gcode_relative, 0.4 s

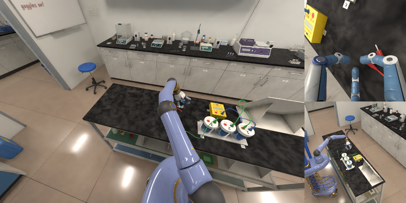R 656 48 38, -1 -57 -82, 1 82 -57, 26, tips 0 -21 133, 18 10 132, -18 11 132. Base. Head 15 47. Camera 17 172 707, 66 18 -73, 26 -97 0

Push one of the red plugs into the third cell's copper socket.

G91 G1 X-0.4 Y-20.1 Z-20.4 A0.0 B-0.3 C1.5 S26.3
